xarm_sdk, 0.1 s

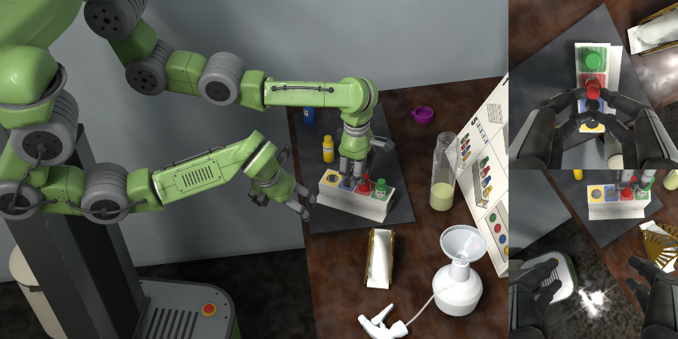R 461 1 168, 12 35 -93, 95 -32 0, 100, tips 18 -58 146, 18 58 146, -18 58 147, -18 -58 147. L 607 177 94, 0 0 -100, -31 -95 0, 13, tips 18 14 146, 18 -15 146, -18 -6 143, -18 6 143. Base. Camera 734 -1068 1358, -21 68 -70, 98 19 -11
right.set_servo_cartesian([461.2, 0.8, 168.3, -179.9, -21.8, 71.6])
right.set_gripper_position(672)
right.move_thumb(18.4, -57.6, 146.2)
right.move_index(18.4, 58.1, 146.4)
right.move_middle(-18.4, 58.0, 146.6)
right.move_ring(-18.4, -57.9, 146.6)
left.set_servo_cartesian([607.4, 177.4, 93.8, -179.8, -0.1, -18.3])
left.set_gripper_position(91)
left.move_thumb(18.4, 14.3, 145.8)
left.move_index(18.4, -15.1, 146.1)
left.move_middle(-18.4, -6.1, 142.8)
left.move_ring(-18.4, 5.9, 142.9)
base.move(0.0, 0.0, 0.0)

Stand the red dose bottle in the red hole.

right.set_servo_cartesian([461.4, 0.8, 168.2, -179.9, -21.7, 71.6])
right.set_gripper_position(673)
right.move_index(18.4, 57.9, 146.3)
right.move_middle(-18.4, 58.4, 146.5)
right.move_ring(-18.4, -58.2, 146.6)
left.set_servo_cartesian([607.4, 177.5, 93.5, -179.8, -0.1, -18.3])
left.set_gripper_position(0)
left.move_thumb(18.4, 6.0, 142.5)
left.move_index(18.4, -2.9, 141.2)
left.move_middle(-18.4, -1.2, 140.9)
left.move_ring(-18.4, 0.5, 141.0)
